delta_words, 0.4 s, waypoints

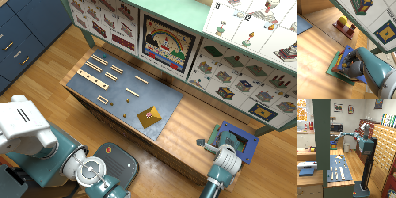R 277 872 145, 0 100 0, 55 0 84, 10, tips 16 35 125, 24 61 126, 6 58 125, -10 43 56, -22 42 51. Base. Camera 1027, -4 92 39, 100 5 0

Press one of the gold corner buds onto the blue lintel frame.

R left 1 down 4 tipaway 0 close 10t501510497i498494498m500498499r499499501l501499500 B500500500
